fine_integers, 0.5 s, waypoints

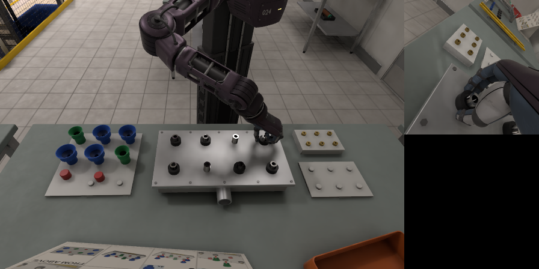R 433 -256 73, 0 1 -100, 58 82 1, 27, tips 13 19 105, 20 59 105, 5 59 105, -8 34 55, -18 33 50. Base. Camera 706 -670 583, -56 38 -74, 53 85 3
43303,-25611,7304,-9519,-29851,-201,2744,1263,1910,10536,2040,5912,10476,538,5915,10533,-818,3419,5505,-1751,3291,4965,0,0,0

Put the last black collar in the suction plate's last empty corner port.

43284,-25668,7316,-9513,-29849,-206,3785,1272,1402,10459,1979,6492,10553,539,6526,10521,-821,3418,5426,-1770,3294,4924,-3,-17,0
